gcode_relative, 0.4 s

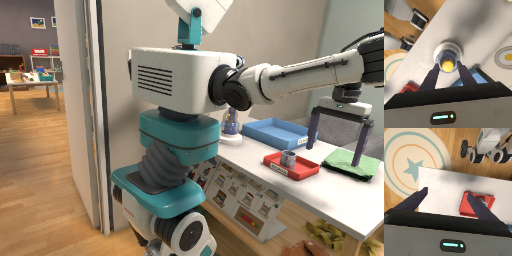R 300 -420 163, 0 0 -100, 14 99 0, 128. L 472 87 133, 1 0 -100, 73 68 0, 56. Base. Camera -518 -610 460, 68 66 -32, 71 -70 5

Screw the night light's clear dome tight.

T2 G91 G1 X-1.3 Y-0.1 Z7.0 A0.0 B0.0 C-0.5 S95.3
